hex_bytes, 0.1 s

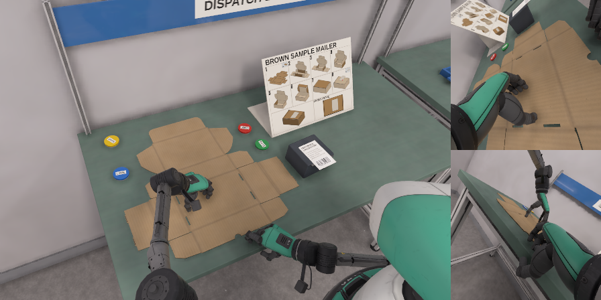R 154 965 475, -44 86 25, -75 -50 42, 25, tips 17 19 106, 16 74 107, 6 44 74, -10 40 66, -21 39 59. L -25 936 614, 0 100 1, -71 1 -71, 62, tips 15 -9 124, 21 -85 125, 2 -87 126, -12 -85 121, -27 -84 111. Base. Camera 1834, 5 74 67, 100 -7 0

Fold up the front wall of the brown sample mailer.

800800800800800800BF48008008008008008008008008008008008008008008008418187FF80080080058E8008008008008008008108087F6800800800800800800800800800
